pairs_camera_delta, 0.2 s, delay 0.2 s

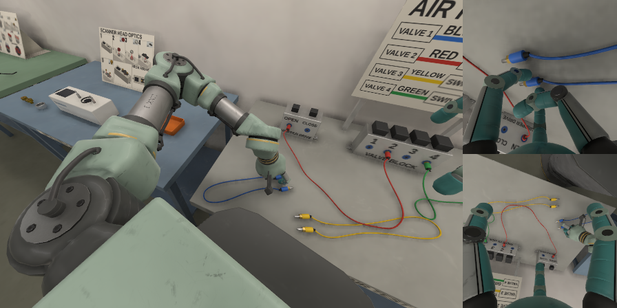R 299 5 193, 0 65 76, -80 -45 39, 142, tips 0 -82 147, 71 41 147, -71 41 147. L 155 85 607, 32 52 79, -88 47 6, 33, tips 0 -29 102, 19 -11 146, -19 -12 146. Base. Head 36 49. Camera 536, 0 -65 -76

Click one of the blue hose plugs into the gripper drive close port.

R: rotation rx=+0.0 ry=+0.0 rz=+0.0 index index_x=+0 index_y=+0 index_z=+0 middle middle_x=+0 middle_y=+0 middle_z=+0 | L: position x=+0 y=+2 z=+1 grip=+1 index index_x=+0 index_y=+1 index_z=+1 middle middle_x=+0 middle_y=+0 middle_z=+0 | base forward=+0 left=+0 turn_left=+0.0
